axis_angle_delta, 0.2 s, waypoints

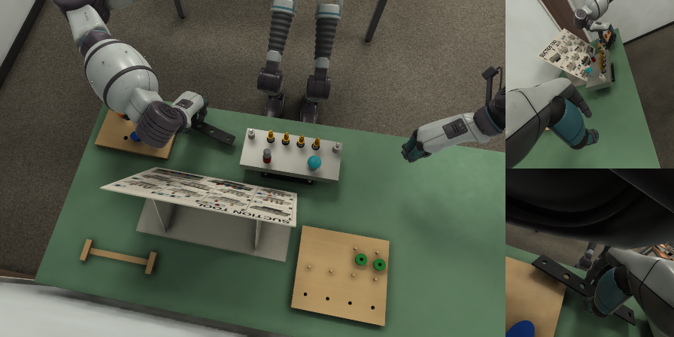R 596 -264 841, -4 -1 -100, -96 26 3, 27, tips 22 35 153, 33 82 155, 9 82 154. L 629 352 942, 0 0 -100, -43 90 0, 17, tips 21 -32 153, 23 -84 155, 8 -55 93. Base. Camera 1052 36 1772, -35 -10 -93, -19 98 -3

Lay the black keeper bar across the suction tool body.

right position: 0.0 0.0 0.5; rotation: 0.92 0.40 0.00 1.2; gripper: 1.3; thumb: 0.1 1.0 -0.2; index: -0.1 -0.6 -0.1; middle: 0.0 -0.5 -0.2
left position: 0.0 0.0 0.0; gripper: 1.7; thumb: 0.0 0.0 0.0; index: 0.0 0.0 0.0; middle: 0.0 0.0 -0.1
base: 0.0 0.0 0.0
